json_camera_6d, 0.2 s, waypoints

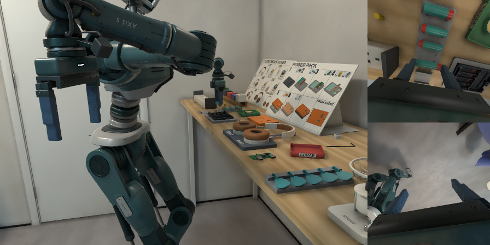R -196 3 532, 4 97 24, -27 25 -93, 110. L 196 -119 1620, 5 97 25, 17 24 -96, 64. Base. Camera 1200, -4 -97 -24
{"right": {"position": [-0.196, 0.003, 0.532], "rotation": [0.961, 0.026, -0.277, -0.275, 0.246, -0.930], "gripper": 0.110}, "left": {"position": [0.196, -0.119, 1.620], "rotation": [0.985, -0.087, 0.152, 0.169, 0.237, -0.957], "gripper": 0.064}, "base": [0.000, 0.000, 0.000]}

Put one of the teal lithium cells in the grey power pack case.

{"right": {"position": [-0.196, 0.003, 0.532], "rotation": [0.961, 0.026, -0.277, -0.274, 0.247, -0.929], "gripper": 0.110}, "left": {"position": [0.188, -0.118, 1.581], "rotation": [0.983, -0.080, 0.163, 0.177, 0.235, -0.956], "gripper": 0.054}, "base": [0.000, 0.000, 0.000]}
